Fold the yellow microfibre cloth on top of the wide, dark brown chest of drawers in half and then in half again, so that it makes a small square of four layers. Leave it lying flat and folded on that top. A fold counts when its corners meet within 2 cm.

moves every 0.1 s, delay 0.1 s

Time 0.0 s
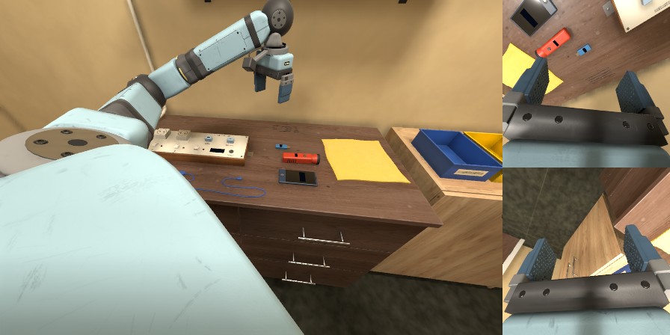C543 R627574287500600500439500579094e643550190 L515556389500600500438500579094e425552383

hold
L509500498500505500500
L523501496500513500500e524500506
L537503494500521500500e532495508
L547505492500527500500e538490508
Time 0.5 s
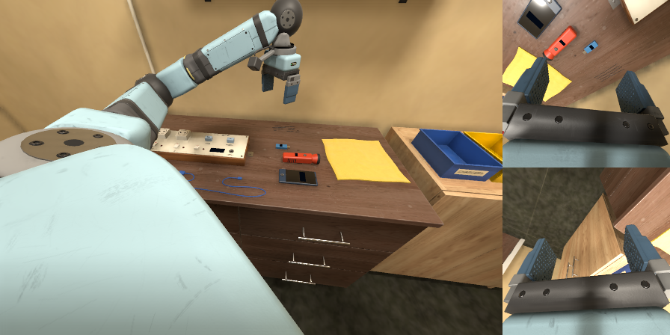C543 R627574287500600500439500579094e643550190 L525556387500600500454500589094e434551385

L550508491500529500500e540483507
L550511491500530499500e539481505
L550514492500530499500e538480504
L549517492500530499500e540485501
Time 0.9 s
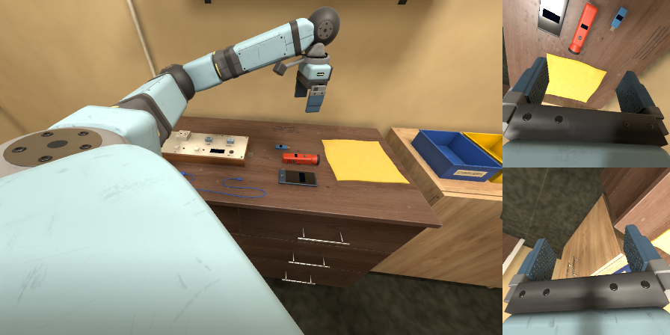C543 R627574287500600500439500579094e643550190 L544561384500600500493500600094e447547388

L548518492500529499500e542497499
L547522491500530499500
L545526492500530500500
L545527493500530500500
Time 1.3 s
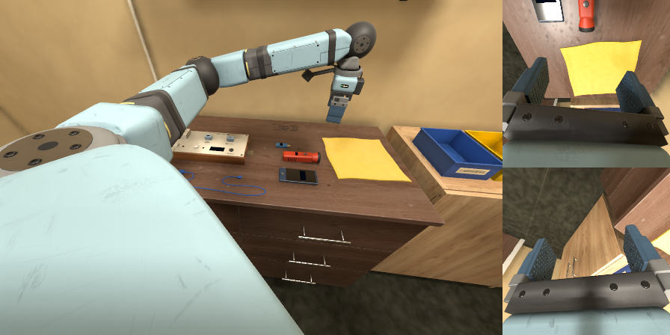C543 R627572287500600500439500579094e643549191 L568569380499600500544501590094e470543386

L543530492500530499500
L541532492500529499500
L539535494500529499500e534509488
L537538494500530499500
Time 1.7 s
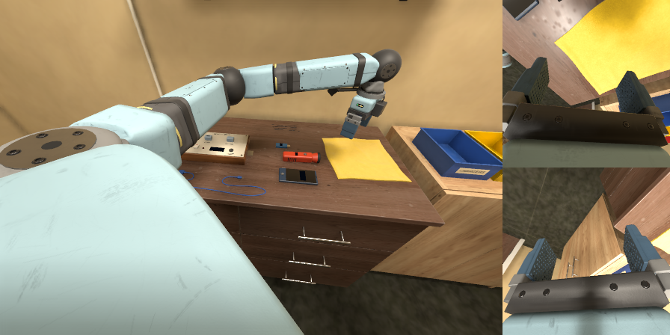C543 R627573287500600500439500579094e643550190 L587584377499600499579501561094e487549382

L534540494501530499500
L531543494501530499500
L526543496500528499500
L520541497500525499500
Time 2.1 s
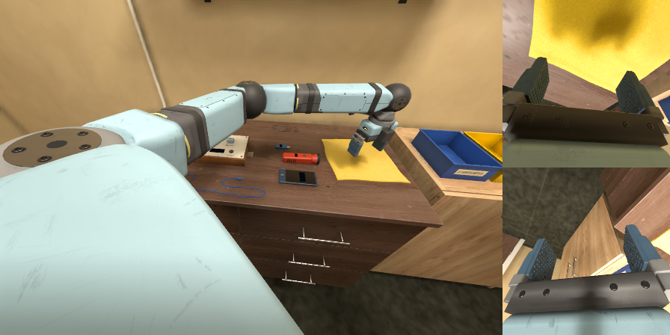C543 R627574287500600500439500579094e643550190 L601603374500600500598500520094e500556375

L513534498500521500500
L506527499500516500500
L502517499500509499500
L500507500
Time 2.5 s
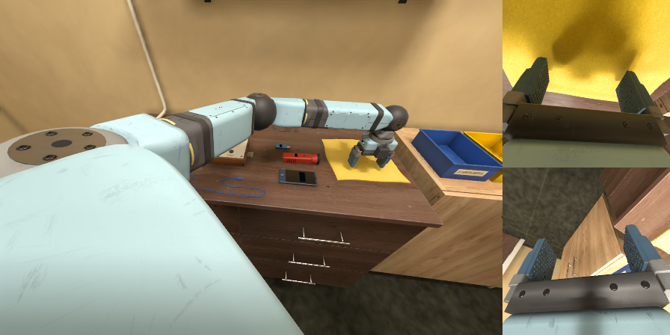C543 R627574287500600500439500579094e643550190 L604615374500600500600500495094e505561371

hold
L500500500500500500500
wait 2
L500501500
L500503500
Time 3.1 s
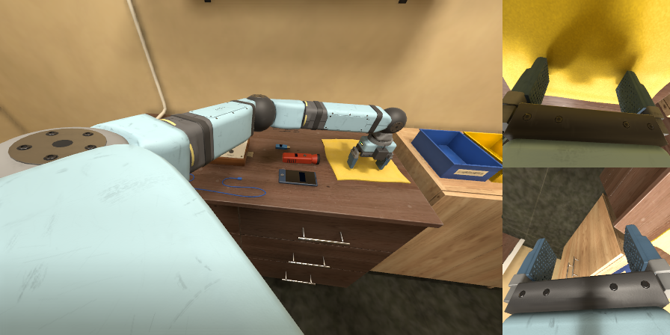C543 R627574287500600500439500579094e643550190 L604615374500600500600500495094e505562371

L500504500
L500504500
L500503499
L500503499
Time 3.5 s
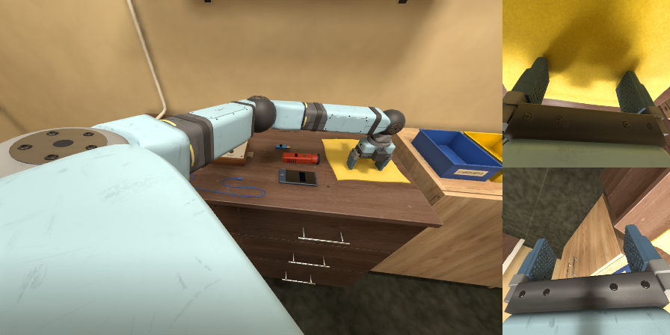C543 R627574287500600500439500579094e643550190 L604617374500600500600500495094e505563371

L500503500
hold
hold
L500502498
L499502491
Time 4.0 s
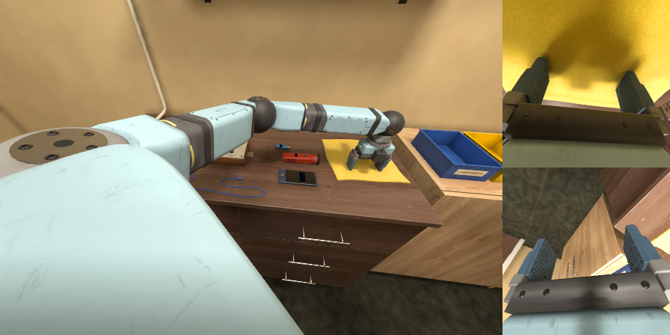C543 R627574287500600500439500579094e643550190 L604617374500600500600500495094e505563371

L498503482
L497503474
L496503470
L496504469
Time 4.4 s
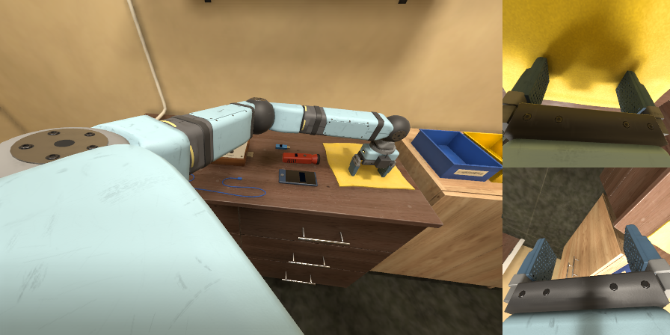C543 R628574287500600500439500579094e643550190 L603618363500600500600500495094e504564371

L496504468
L495504467
L495504469
L497504476
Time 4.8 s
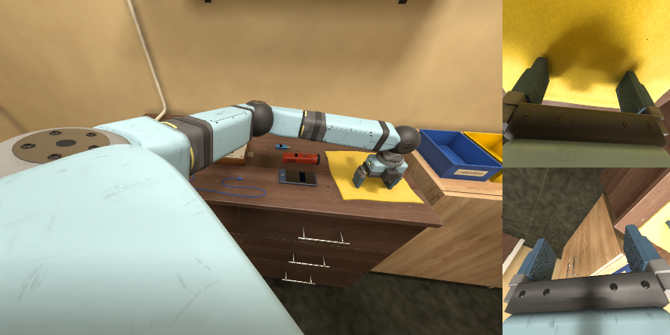C543 R628574287500600500439500579094e643550191 L602618350500600500600500495094e504566371

L498504483
L498504490
hold
hold
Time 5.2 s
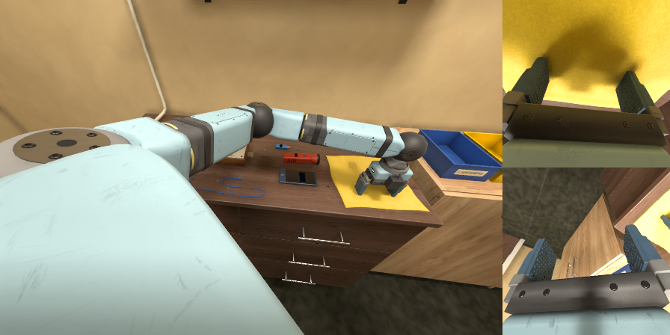C543 R627574287500600500439500579094e643550191 L601618345500600500600500495094e504567370

L500502499
L500496499
R500500502500502500492 L500489500500500500492
R500502508500510500500e500490505 L501483502501500500500
R500504515500520500480e499487511 L503481505502500500480
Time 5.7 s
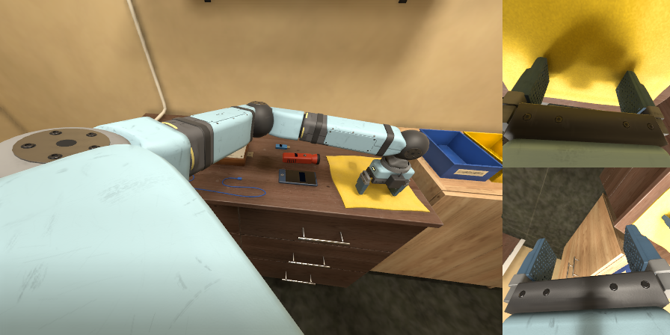C543 R627574287500600500441500581094e643548191 L601614345500600500600500495094e504565371

R499506521500530500500e496495520 L508482510503500500500
R499508526500535500488e494502523 L513484516504500500488
R500510527500537500500 L515486519504500500500
R500511526500537500488 L516489521504500500488
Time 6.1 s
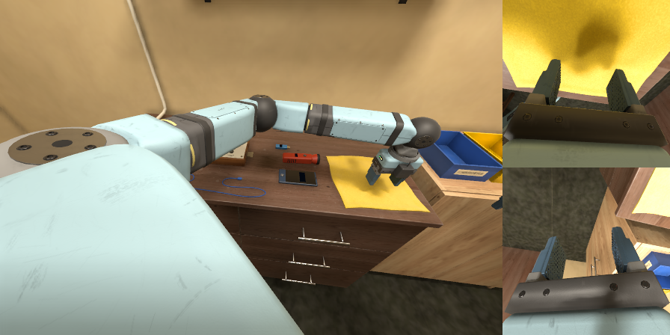C543 R627577297500600500485500599062e641548201 L605607350500600505600500495062e508560370

R500512525500537500500 L517491522505500499500
R500514524501537500488 L517494522505500499488
R499516524501537499500 L518496522504500500500
R499516524500537499490 L518496522504500500490
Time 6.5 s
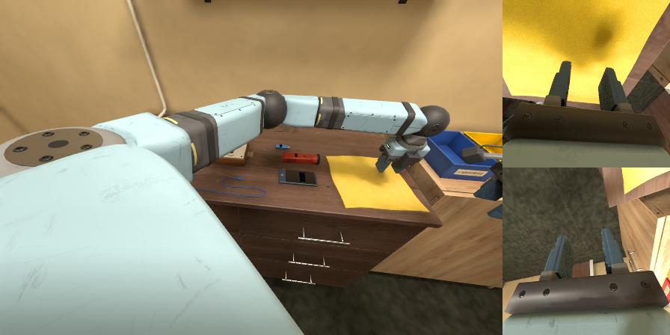C543 R627583309500600500542500591038e637551211 L613603360500599512600500495038e514556367

R500517522500537500500 L518497523505500499500
R500518521500537500500 L518498523505500499500
R500520520500537500500 L518498522504500500500e517491487
R499521519501537499500 L518498522504500500500e518492485
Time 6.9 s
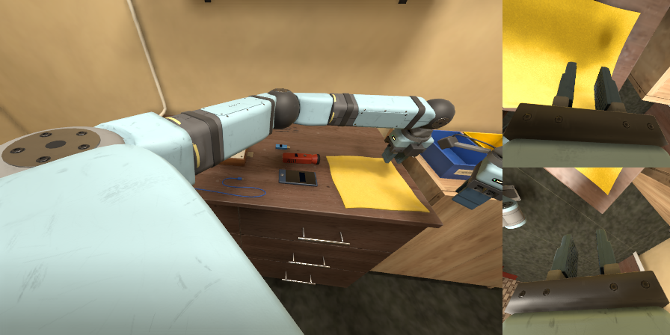C543 R627591319499600499585501553028e632555220 L621602371501598518600500495028e522553361

R499519517501534499500 L517499521505500499500e517494485
R500517514500530500500 L515500518504501499500
R500514510500524500500 L511499514503501499500
R500510507500516500500 L508500510502500500500
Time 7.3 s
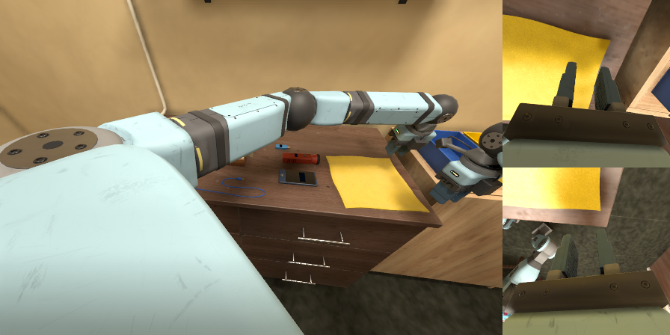C543 R627599325500600500599500510028e628559225 L627602379501597523600500494028e527551356

R500505503500508500500 L504500505
R500502501 L502500501501500500500
R499500500501500499500
hold
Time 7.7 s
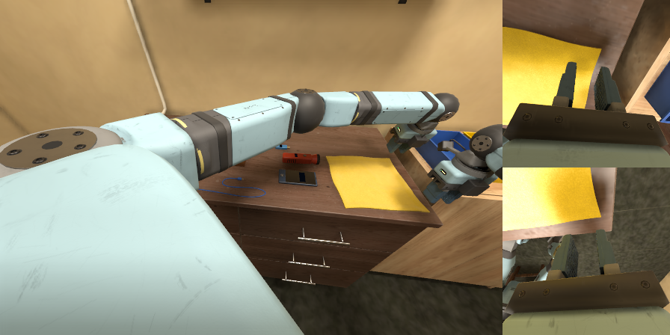C543 R627601327500600500600500494028e627560227 L629601381501597525600501494028e531551353

R500500500500500500500
hold
R500502501 L500502501
R501512503 L501512504500500499500
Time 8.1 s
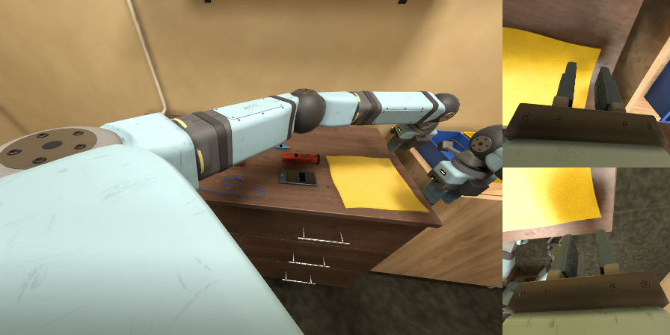C543 R627601327500600500600500494028e627560227 L629602381501597525600501494028e531551353

R502524505 L502522508
R502529506 L502527509
R502528505 L502526507501500500500
R501521503500500500500 L501519504
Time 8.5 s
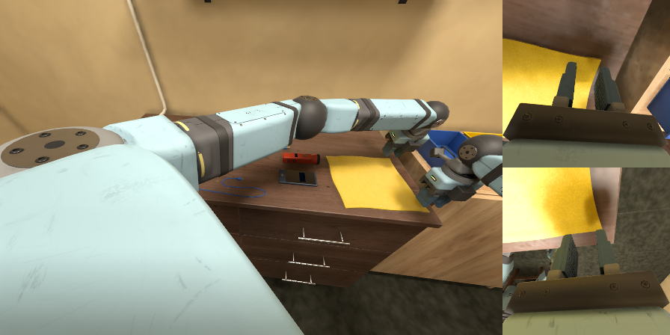C543 R628612329500600500600500494028e623565229 L630611384501597525600500494028e533556348

R500512502 L501512503
R500506501 L500506501
hold
hold
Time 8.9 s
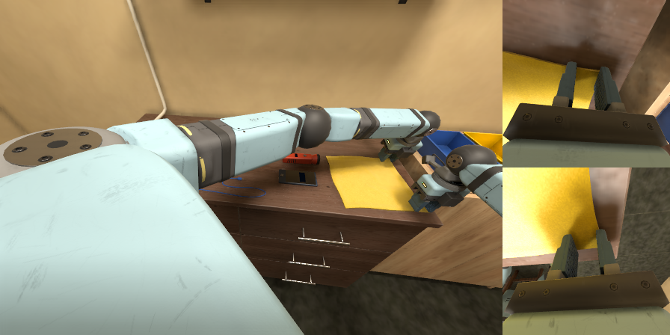C543 R628617330500600500600500495028e622566230 L630616385502597526600500494028e534558347

hold
L500501501
R500501500 L501503501
R500502500 L501504501
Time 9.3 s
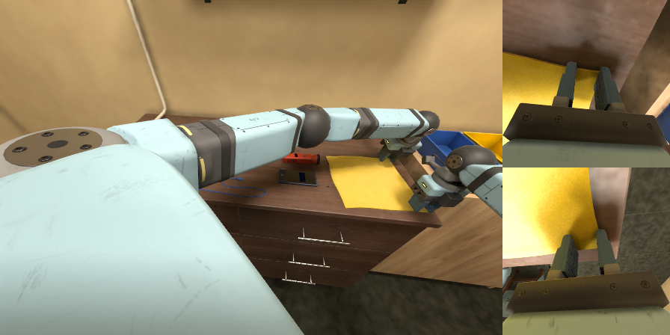C543 R628617330500600500600500494028e623566230 L631616386502597526600500494028e534558346

R500503500 L500504501
R500502500500500500493 L499505501500500499493
L499506501
R499502500500500500490 L499505502500500500490
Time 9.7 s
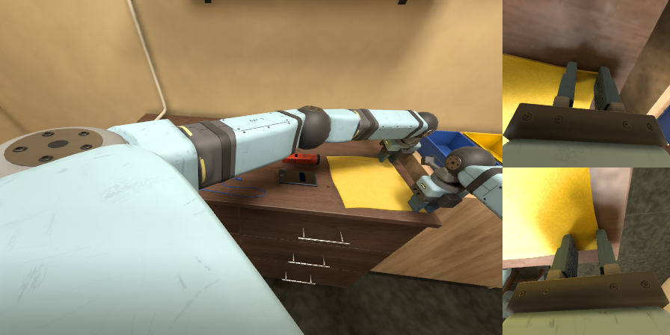C543 R628618330500600500600500494021e623567230 L631617386503597526600499494021e534558347

R499503500500500501493 L499505501500500501493
R499504500500500501491 L498506501500500501491
L498506501500500500500
R499503500499500500495 L498505501500500500495
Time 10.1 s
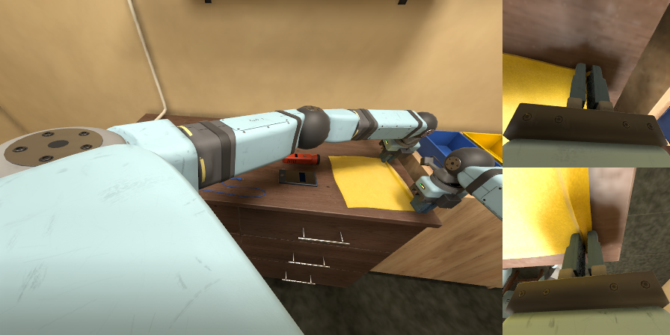C543 R627618330499600501600501494008e623567230 L630617386502597526600499494007e534559348

R499504501 L498506502
hold
R499504500
hold
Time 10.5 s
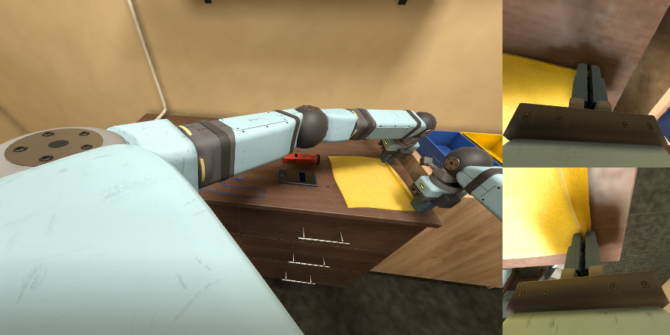C543 R627618330500600500600500494004e622567231 L630617386503597526600499494004e533559348

hold
hold
R496490500 L494492502
R490475501499500500500 L488477502500500501500
R482465501 L481466501497500501500
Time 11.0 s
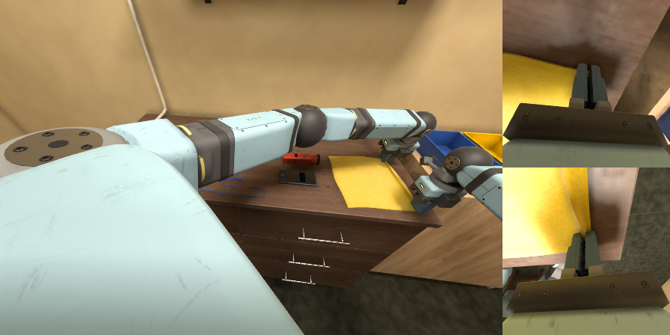C543 R625615330499600500600501494004e623565230 L628614386502597526600500494004e528557353

R475463500 L475463500495500501500
R472470500 L470469501494500501500
R469478501500500500500 L467478501494500501500
R471486501 L469486501495500501500
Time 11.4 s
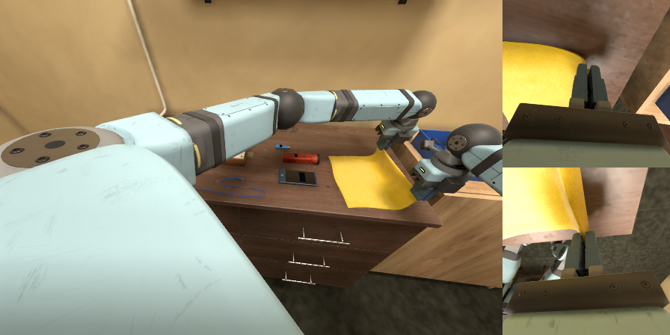C543 R614600330500600500600500494004e624560231 L617600386501598519600500494004e515553367

R477492500 L474492501496500500500e473497519
R487497500 L485497501497500500500
hold
hold
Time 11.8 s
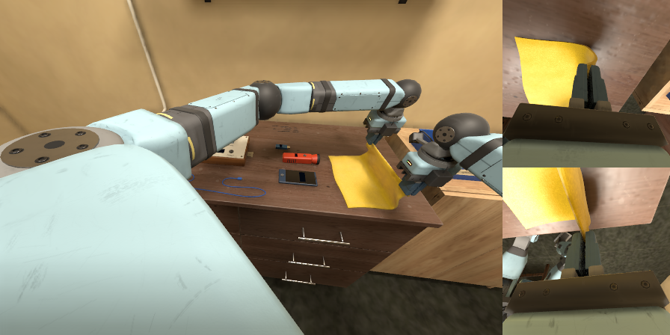C543 R606597330500600500600500494004e623559232 L608597387501599514600500494004e507552372

hold
hold
R500500500
L500500500
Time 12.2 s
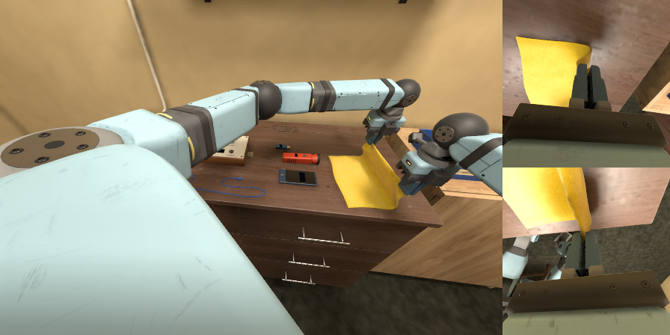C543 R606597330500600500600500494004e623559232 L608597387501599514600500494004e507552372

hold
hold
R488501500 L488501500498499500500
R475503501 L475503500496499501500
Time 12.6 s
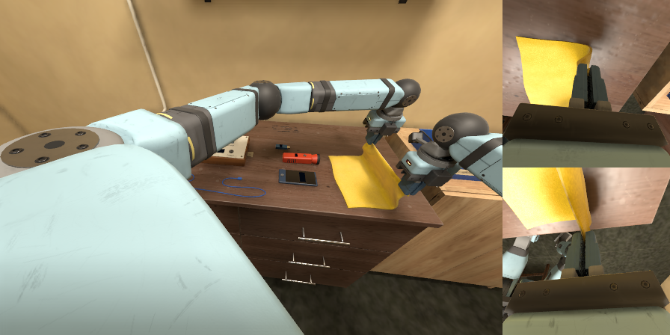C543 R605597330500600500600500494004e623560233 L607597387501599514600500494004e505553373

R469508501 L469508501495500501500
R469514501 L469514500495500500500
R475520501 L473520500495500500500
R479524501 L479523500495500501500
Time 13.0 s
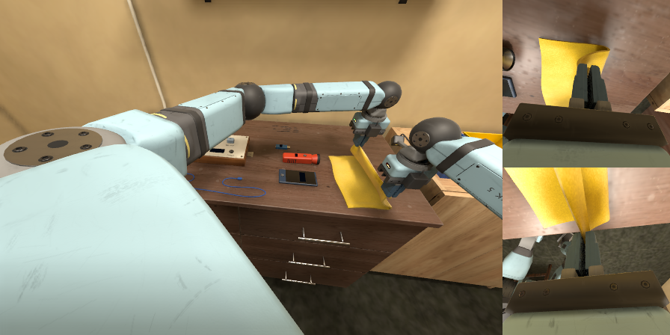C543 R594601331500600500600500494004e620562235 L595600387501600508600500495004e495556378

R484524500 L485525500495500501500
R490522500 L490523500496500500500
R494518500 L493518500
R497512500500500500514 L496512500500500500515
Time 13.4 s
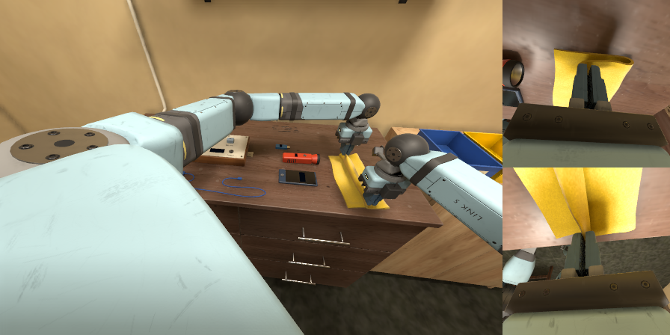C543 R586612331500600500600500494004e617569236 L588612387500600501600500494004e488563379

R499506500 L498506500500500500500
hold
hold
L501500500500500500497
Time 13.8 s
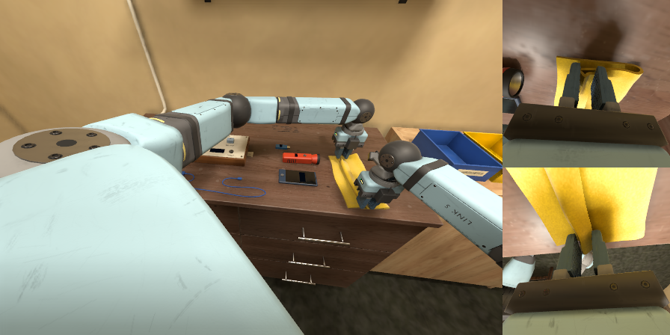C543 R585614331500600500600500494018e617569236 L587614387500600500600500494019e487564379

hold
L500500500
hold
hold
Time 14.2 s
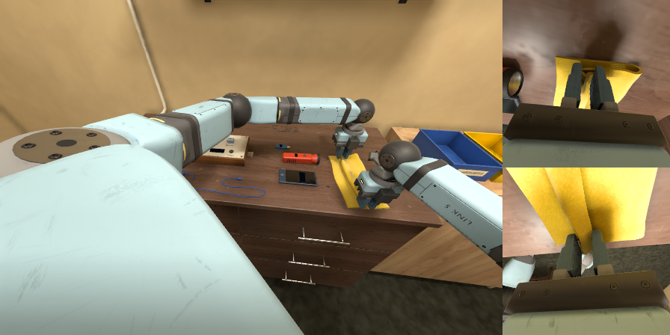C543 R585614331500600500600500494018e617569236 L587614387500600500600500494016e487563379

hold
R494499500500500500516 L495499501500500500518
R489498500500500500524 L489498501499500500526
R484497501e495504504 L485497501e486495506
R482496501 L483497501
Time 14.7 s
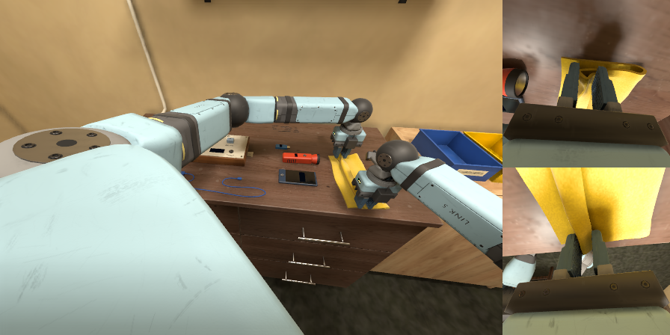C543 R582614331500600500600500494030e615570237 L584614387500600500600500494041e483563381

R482493501 L482493501
R484488500 L483489501
R489479498 L489488501
R497471493 L496489500500498501500
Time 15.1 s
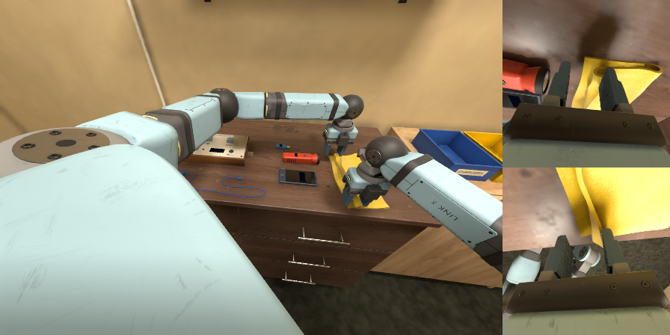C543 R575609331500600500600500494042e614568239 L577610387500600500600500495042e476561383

R503465481 L499487500500485501500
R505464470 L500485499500470500492
R506467463e526483473 L501484498500463500500
R508473458e529478468 L503485498500461500500
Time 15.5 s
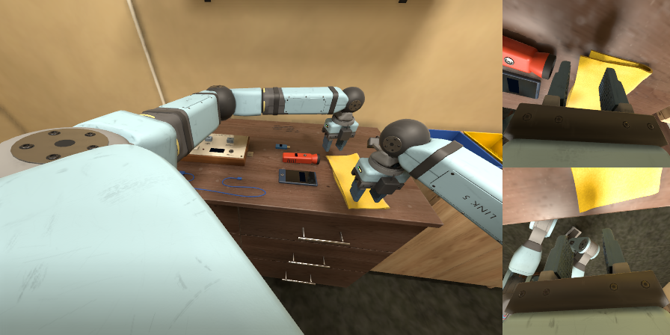C543 R576594321500600500600500494042e623561232 L576604387500600500597500526034e476559383

R509479454e528481465 L507487497500461500500
R509483452e527478462 L509488496500461501500
R510485451e525478460 L512491494500461501500
R510487451 L514495493500461500500
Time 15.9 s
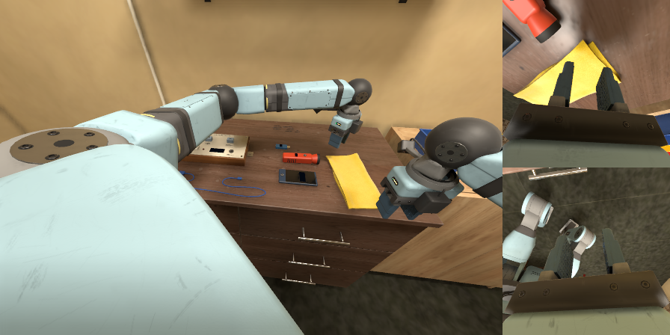C543 R579585301500600501600500494042e635552215 L579598386500600500565500576034e480559382

R509490454 L513500494500464500500
R509492460 L512503495500468500500
R507495469 L508504496500475500500e508501497
R505497478 L506504497500483500500
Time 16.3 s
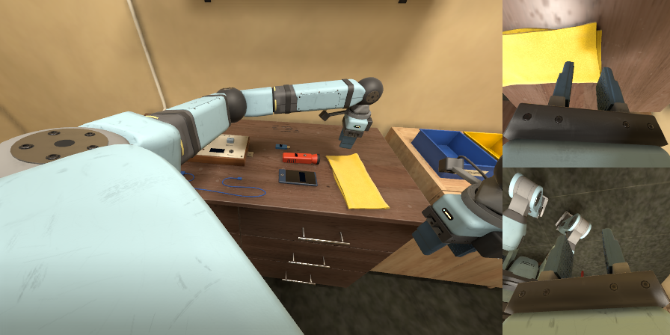C543 R583580283500600500600500494042e640551203 L584598383500600500522500598034e485561381

R502499488 L503502499500491500500
hold
R500500500
hold
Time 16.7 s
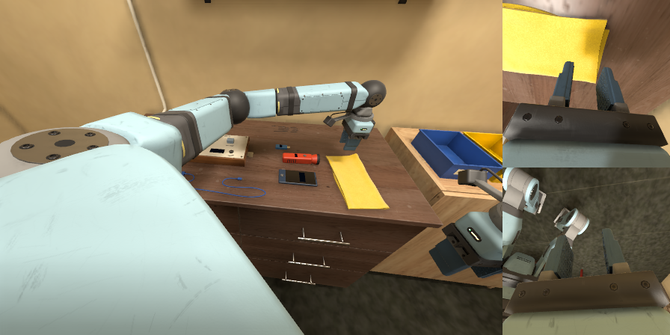C543 R584580277500600500600500494042e642551197 L586599382500600500506500600034e486561380

L500502500
L502514501500499500500
L504527501500498500500
L505532501501498500500
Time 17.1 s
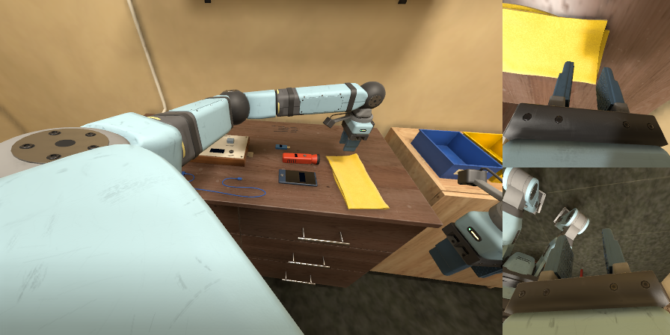C543 R584580277500600500600500494042e642551197 L586603383500600500504500600034e487564379

L504530501501498500500
L502522500
L501514500
L501507500
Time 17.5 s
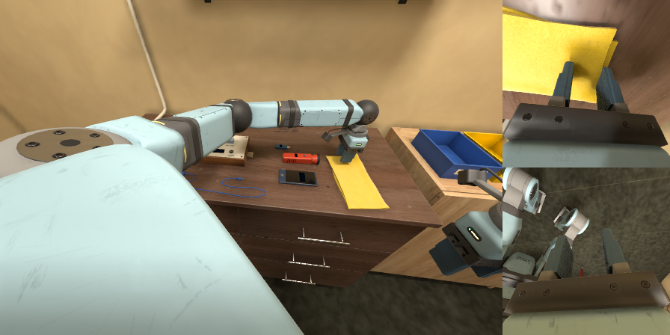C543 R584580277500600500600500494042e642551197 L588615383500600500502500600034e488568377

hold
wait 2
L500500500
L500501500
L500503500
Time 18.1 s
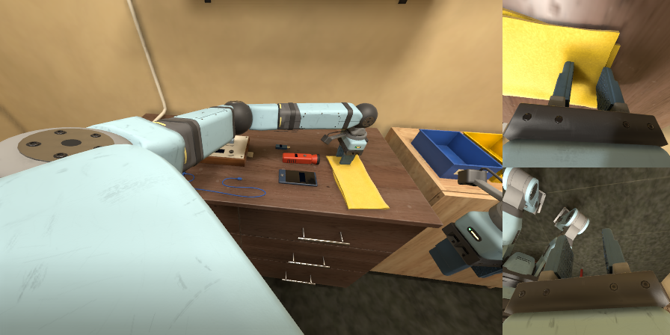C543 R584580277500600500600500494042e642551197 L588616383500600500502500600034e488568377

L500504500
L500504500500500500492
L500503499
L500503499500500500490
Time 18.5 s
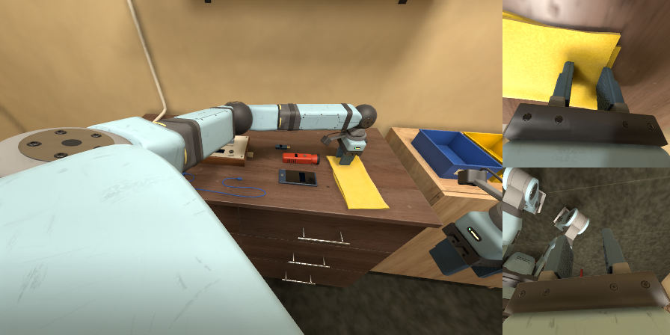C543 R584580277500600500600500494042e642551197 L588617383500600500502500600027e488569377

L500504499500500500490
L500503499500500500490
L500503498500500500493
L500504498500500500493
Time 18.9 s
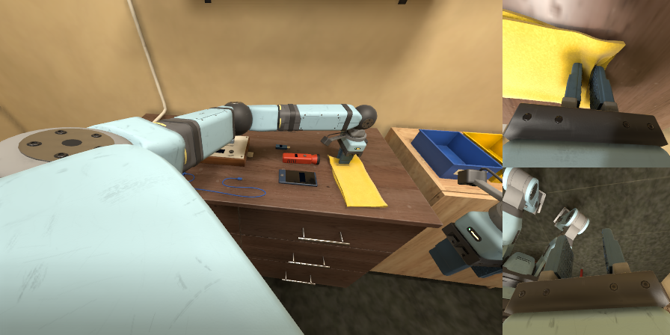C543 R584580277500600500600500494042e642551197 L588617382500600501502499600012e488569377

L499504499499500500494
L499504499499500500495
hold
L500504500500500501500
